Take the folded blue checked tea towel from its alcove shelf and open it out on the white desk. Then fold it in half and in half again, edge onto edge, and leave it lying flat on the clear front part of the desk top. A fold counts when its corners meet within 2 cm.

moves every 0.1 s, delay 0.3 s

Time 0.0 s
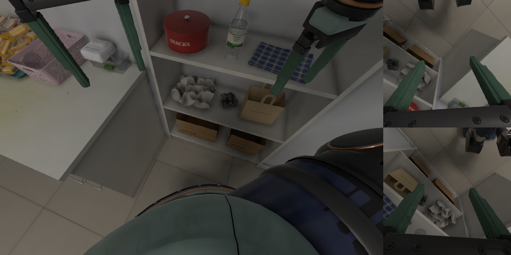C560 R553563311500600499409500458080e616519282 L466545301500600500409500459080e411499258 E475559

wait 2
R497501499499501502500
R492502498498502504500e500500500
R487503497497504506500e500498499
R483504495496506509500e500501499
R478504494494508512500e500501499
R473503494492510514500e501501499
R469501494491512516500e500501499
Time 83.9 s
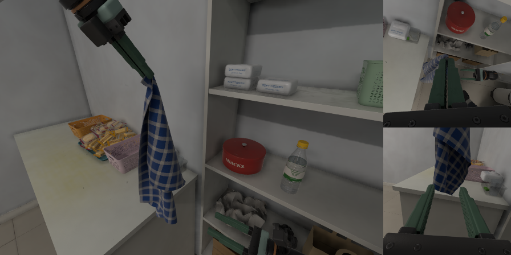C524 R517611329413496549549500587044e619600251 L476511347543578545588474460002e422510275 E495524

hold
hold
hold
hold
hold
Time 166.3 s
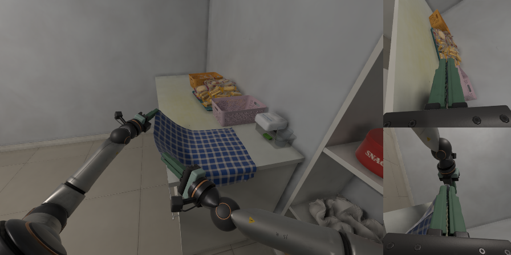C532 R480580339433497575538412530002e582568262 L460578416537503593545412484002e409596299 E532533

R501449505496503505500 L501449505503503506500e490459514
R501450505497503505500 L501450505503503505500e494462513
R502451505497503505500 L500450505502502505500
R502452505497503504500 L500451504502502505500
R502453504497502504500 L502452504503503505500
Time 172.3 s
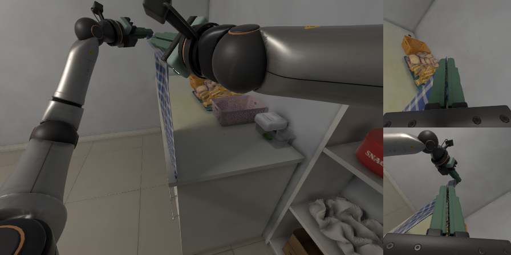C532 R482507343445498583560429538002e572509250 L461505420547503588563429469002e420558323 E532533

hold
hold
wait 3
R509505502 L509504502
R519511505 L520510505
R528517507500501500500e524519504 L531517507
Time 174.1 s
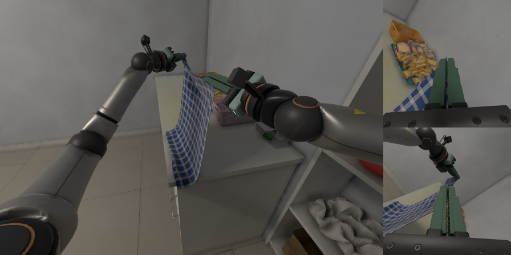C532 R515532351450498587562430534002e597533250 L495529429549503587562429467002e435570327 E532533

R527533506500504500500 L527533506
R524533506500504500500 L524533505
R521533505500503500500 L521532504
R517531504500503500500 L517530504
R515528503 L514527503
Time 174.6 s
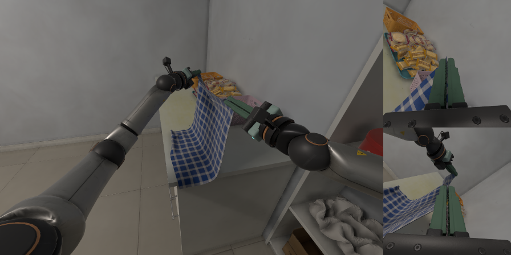C532 R530550354457498590565430529002e604550248 L510547432549503587562429467002e446578327 E532533

R511522502500501500500 L510521502
R508517502500501500500 L508517501
R504509501500501500500 L505509501
hold
hold
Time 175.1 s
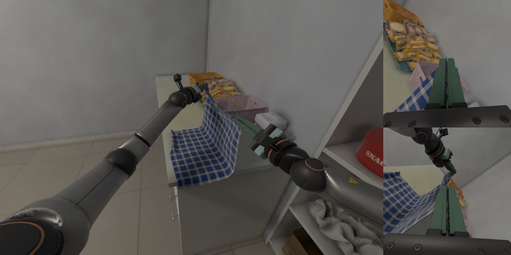C532 R537564356460498591566430527002e606563245 L518561434549503587562429467002e452583325 E532533

hold
hold
hold
hold
hold
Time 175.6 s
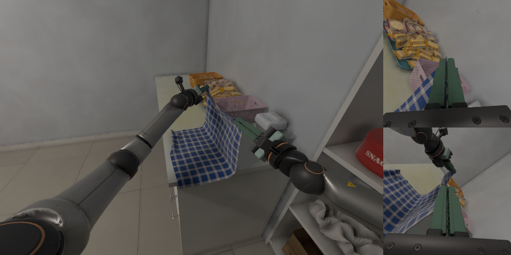C532 R538564356460498592566430527002e606564245 L518561434549503587562429467002e452583325 E532533

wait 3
R500493500 L500493500
R500486500e501492500 L500485500
R500482500e501486501 L500478500
R500480500e502481500 L501476500
R501479500 L501476500e498484506
R501477500 L500475500e498484505
R500480500 L500477500500501500500e502487504
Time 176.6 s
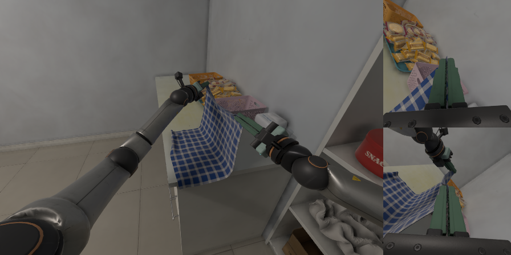C532 R538559356460498592566430527002e606558246 L518555434549503587562429467002e453580327 E532533

R500483500 L501480500e503489503
R500485500 L500483500
R500488500 L500486500
R499491500 L500490501
R500494500 L501492500
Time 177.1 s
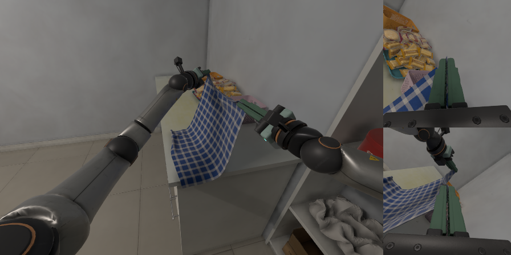C532 R538547356460498592566430527002e606548245 L518542434550503587562429467002e453572329 E532533

R500496500
hold
hold
hold
hold
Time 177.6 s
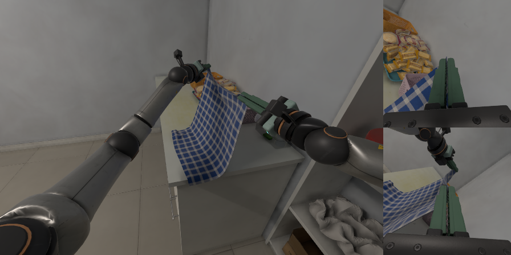C532 R538544356460498592566430527002e606545245 L518538434550503587562429467002e454570330 E532533

hold
hold
hold
hold
hold
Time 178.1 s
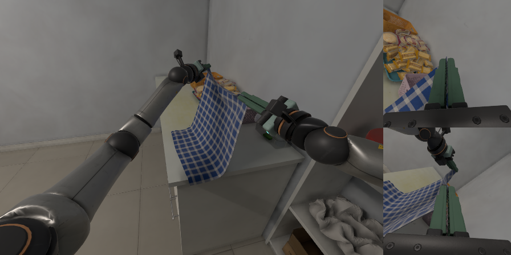C532 R538544356460498592566430527002e606545245 L518538434550503587562429467002e454570330 E532533

R506506502 L502507501501499501500
R512513504 L505516503
R519520506 L509525504500498500500
R521525507 L509529504
R520530506 L509534503499498499500
R515533505500500499500 L506538503499498498500
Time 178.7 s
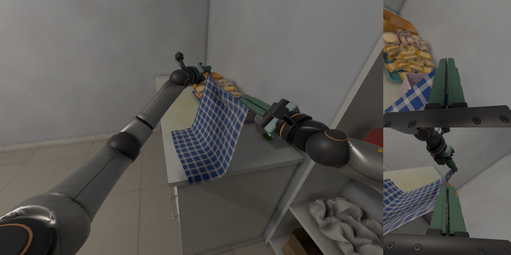C533 R541548362460498592566430527002e607551250 L519543440549503587563429467002e456574334 E532533

R504536502500500497500 L500539500498499496500
R494537498499500496500 L492537498496499495500
R484536495499499495500 L485536495494500494500
R478533494500497493500 L479534494492500494500e479517492
R474532493500497491500 L475532493490499493500e475515492
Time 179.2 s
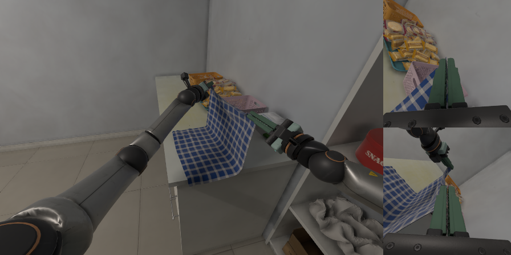C532 R548565359460499591564428527002e607566243 L522562436546503589560426471002e458584325 E532533

R474530492501497490500 L474530492489498493500
R473528491502496489500 L473529492489498492500
R471528491502495489500 L471529492488498492500
R471527492502495489500 L471528492488498492500
R472528492502496489500 L471528491488498492500
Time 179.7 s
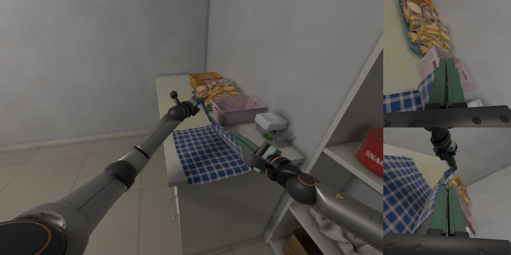C532 R535583356456505589550419530002e603573245 L510580432546512588551415486002e446593320 E532533

R471528491503495489500 L471529491488497491500
R471527491504494489500e486516505 L471528492488496491500
R473525492504494490500e487515504 L473525492489495492500
R476522492503494491500e488511504 L476523493490495492500
R480519494502495492500 L480519494492496493500
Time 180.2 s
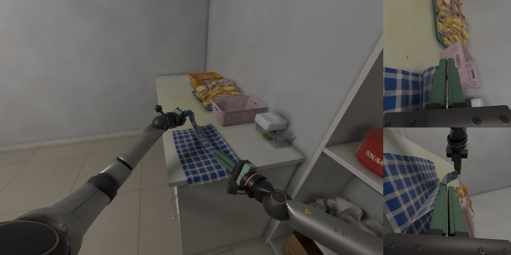C532 R520598351449511585529409529002e597579249 L494595427545524586536407507002e435598313 E532533

R484515495502496493500 L483515495494497495500
R488511496502497495500 L488512496495498497500
R491509497501498497500 L491509498496499498500
R495505498 L495505499
L498502500499500499500
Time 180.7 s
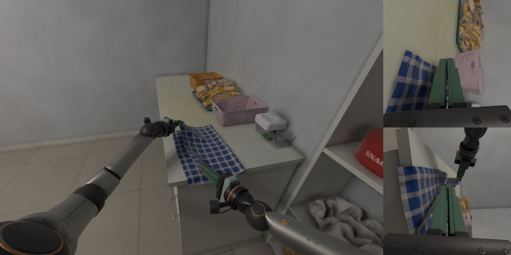C532 R508608348443514581512404526002e591584251 L483606424542532585523406524002e429601309 E532533

hold
R500500500
hold
hold
R495505499501498497500 L496504499499499499500
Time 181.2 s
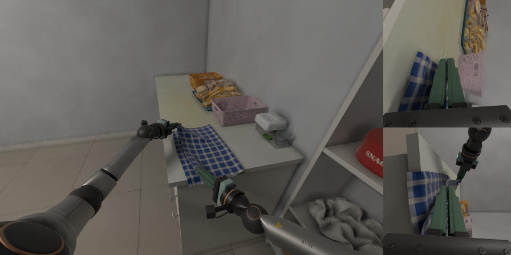C532 R506610347443515580510404525002e590584251 L481608424543534584521406527002e428601308 E532533

R490509497502496495500e495502502 L491509499499498498500
R488512495503495495500e494507501 L488513499498498498500
R488513494503494495500e493510499 L488514498498498498500e492501496
R489512495503495495500e493510499 L490511498498498498500
R491509497502496496500 L492508499498498498500
R495505498501498498500 L495505500
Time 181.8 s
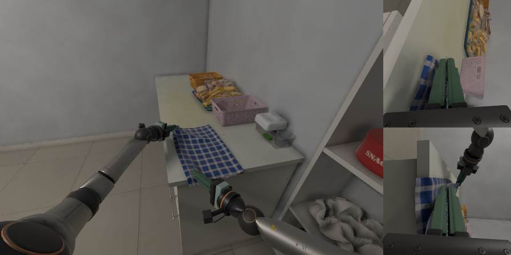C532 R502615345438516577501402522002e588587251 L477613423541534584517406530002e426602306 E532533

hold
R500500500
L500500500
hold
hold
R500499500 L499498498
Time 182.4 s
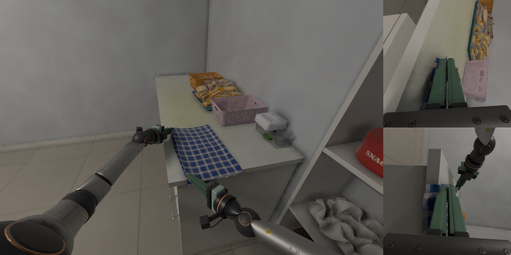C532 R499617344436517575497402520002e586589251 L475615423541535584515406532002e425602306 E532533

R500498500500500500511 L499497497500500500511
R500497500 L499497498
R500497500 L499498499
R501498498 L499498498
R503498496 L498497496
R507498493 L495495491
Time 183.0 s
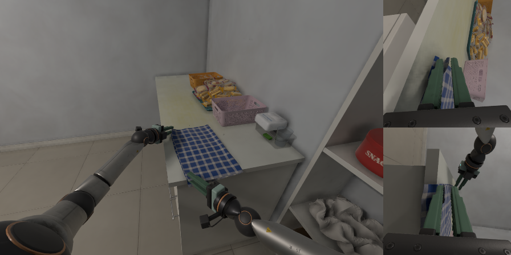C532 R499616344436517575497402520013e587587252 L474614422541535584515406532013e424602305 E532533

R511497489 L493494486
R513496486 L491492481
R512497485 L490491480
R509498489 L492491485
R507498492 L495492490
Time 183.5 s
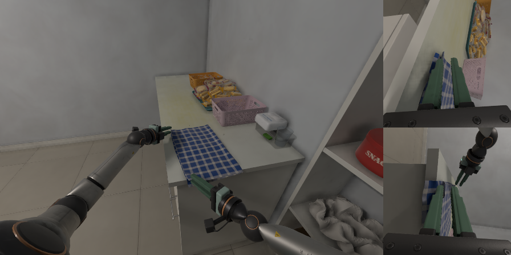C532 R504615340436517575497402520013e593585249 L471611415541535584515406532013e419603300 E532533

L497495495
hold
hold
hold
hold
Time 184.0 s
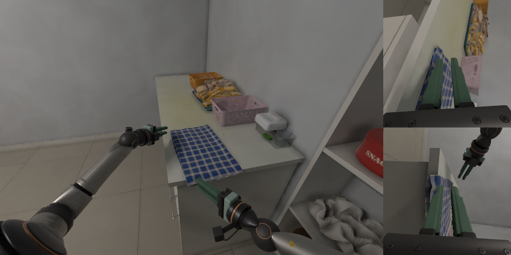C533 R506614341436517575497402520013e596584252 L468608415540535584515406532013e415604301 E532533

hold
R506501499501502500500 L501499487501502499500e490498491
R512502499502504500500 L502497473502505498500
R518502498503506500500 L504494459503508498500
R523503499503508500529 L506493450504509497500
R525503499504508500500 L506493446504510497500
R525504500504508500500 L507494446504509497500
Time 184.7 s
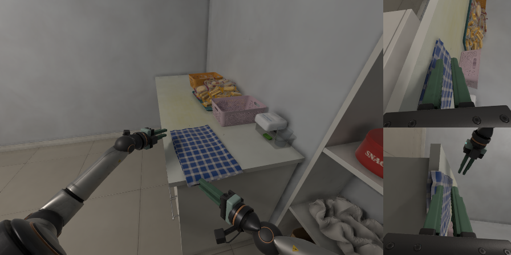C533 R511615340440515579498402517013e598586249 L470607404547532582516405528013e408603294 E532533

R526505502504508500500 L510494447505507497500e485499458
R526505503504508500500 L512495446505506496500
R526505503503508500500 L513496447505505496500
R527505504503508499500 L514497447505505496540
R527505505504507499500 L515500448505504496540
